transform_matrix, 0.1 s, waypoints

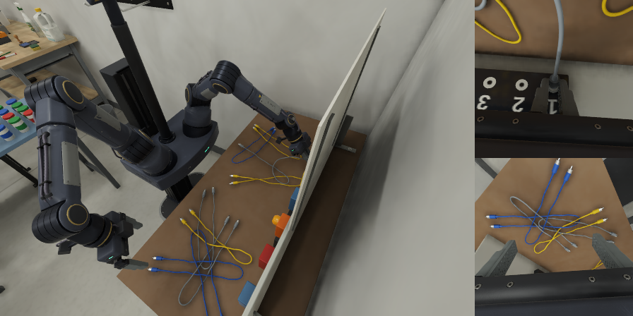R 380 -458 1059, 17 24 -96, -83 56 0, 110. L 661 219 886, 64 -1 -76, 2 100 0, 13. Base. Camera 753 -469 1652, -39 53 -76, 85 53 -6
right matrix: -0.537 -0.827 0.169 0.380 -0.791 0.563 0.241 -0.458 -0.294 -0.004 -0.956 1.059; gripper: 0.110
left matrix: -0.764 0.020 0.645 0.661 0.015 1.000 -0.012 0.219 -0.645 0.001 -0.764 0.886; gripper: 0.013
base: 0.000 0.000 0.000

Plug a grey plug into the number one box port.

right matrix: -0.537 -0.827 0.169 0.379 -0.791 0.563 0.241 -0.458 -0.295 -0.004 -0.956 1.059
left matrix: -0.766 0.022 0.643 0.659 0.017 1.000 -0.014 0.219 -0.643 0.000 -0.766 0.886; gripper: 0.000
